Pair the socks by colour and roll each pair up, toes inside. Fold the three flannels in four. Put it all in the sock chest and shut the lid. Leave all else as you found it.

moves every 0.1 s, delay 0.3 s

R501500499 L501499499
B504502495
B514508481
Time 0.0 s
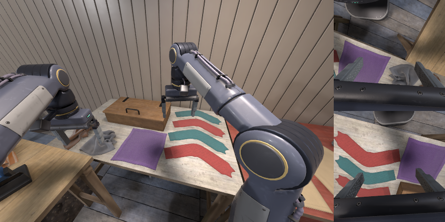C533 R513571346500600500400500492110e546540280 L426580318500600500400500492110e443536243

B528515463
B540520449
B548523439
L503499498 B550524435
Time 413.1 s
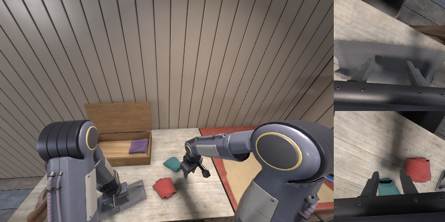C533 R531657328500600500417500444043e555540282 L437687308501600499409500459069e443552296

L498491506500500500500
L499495503
hold
hold
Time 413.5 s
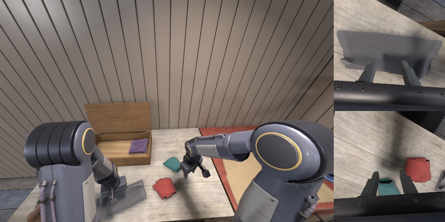C533 R531657328500600500417500444043e555540282 L435681313500600499408500460050e445548290

R495499499500496500500 L498498499500503500500
R489500499500493500500 L495497499500507500500
R481501499500489500500 L491496499500512500500
R475501499500485500500 L488496499500516500497
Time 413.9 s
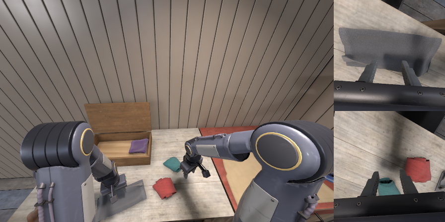C533 R531657328500600500417500444043e555540282 L435680314500600499408500460050e445547290

R472502499500483500500 L487496499501518500500
R472503500501483501500 L487496499501518500500
R472504500501483501500 L488497498500518500500
R471505500500482500500 L488498499500518501500
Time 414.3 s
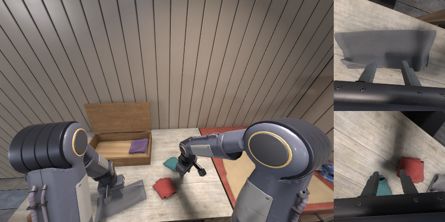C533 R523658328500600500427500432043e552541284 L432678314500600499403500475050e442547288

R472505500500483500500 L488498499500517501500
R472506500500483501500 L488498499500518500500
R472506500500483501500 L489499498500518500500
R471506500500483500500 L489500498500518500500
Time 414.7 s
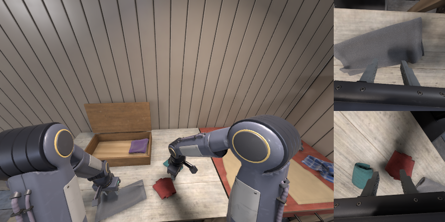C533 R511659329500600500447500415043e546543289 L426677313500600500400500502047e436546285

R471507500500483500500 L489500498500518500500
R471508500500485500500 L488500498501517500500
R468511500500485501500 L488501498501518500500
R465513500501485501500 L487503498500518500500
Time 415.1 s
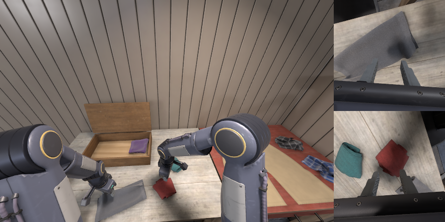C533 R499662329500600500470500405043e539546294 L421677313500600500404500528047e430546284

R463516501501485500500 L486505497500518501500
R462517500500485500500 L486506497500518501500
R463519500500485500500 L487507497500518500500
R466520501501485501500 L488508497500517500500
